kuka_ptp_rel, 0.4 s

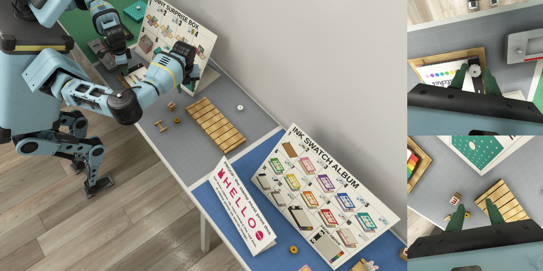R joints -32 112 64 92 -80 91 -39, 501 -470 112, 0 0 -100, 87 -50 0, 46. L joints 121 -12 -91 86 -88 89 -106, 373 -157 50, 1 0 -100, 41 91 0, 37. Torso joints 381. Base. Camera 7 -1226 1168, 33 42 -84, 79 -61 0

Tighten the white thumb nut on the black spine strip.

L: PTP_REL {A1 0.21, A2 -0.06, A3 -0.23, A4 -0.18, A5 0.40, A6 -0.26, A7 47.02}
